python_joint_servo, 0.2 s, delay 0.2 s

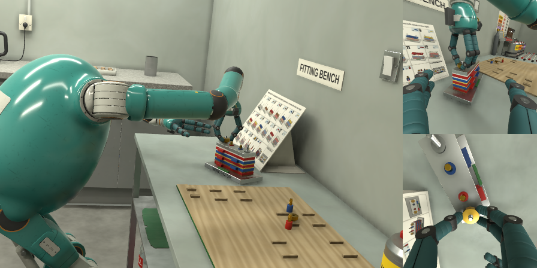R joints 111 37 -56 63 79 -103 -116, 630 -83 127, 1 0 -100, -96 28 -1, 22, tips 0 -20 145, 12 19 146, -12 19 146. L joints 73 65 -59 111 15 4 144, 556 10 129, 42 -90 -9, -91 -42 0, 126, tips 0 75 145, 12 -74 147, -12 -74 147. Torso joints 366. Base. Camera -487 -1551 583, 55 80 -24, 84 -54 11
right.servo_j([1.929, 0.642, -0.975, 1.091, 1.381, -1.804, -2.023])
right.gripper.move(0.022)
right.move_thumb(0.000, -0.020, 0.145)
right.move_index(0.012, 0.019, 0.146)
right.move_middle(-0.012, 0.019, 0.146)
left.servo_j([1.277, 1.138, -1.027, 1.945, 0.265, 0.068, 2.516])
left.gripper.move(0.126)
left.move_thumb(0.000, 0.075, 0.145)
left.move_index(0.012, -0.074, 0.147)
left.move_middle(-0.012, -0.074, 0.147)
torso.move(0.366)
base.move(0.000, 0.000, 0.000)

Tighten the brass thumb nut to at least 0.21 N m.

right.servo_j([1.911, 0.638, -0.940, 1.098, 1.357, -1.822, -1.283])
right.gripper.move(0.007)
right.move_thumb(0.000, -0.017, 0.145)
right.move_index(0.012, 0.017, 0.146)
right.move_middle(-0.012, 0.016, 0.146)
left.servo_j([1.275, 1.138, -1.026, 1.944, 0.264, 0.069, 2.515])
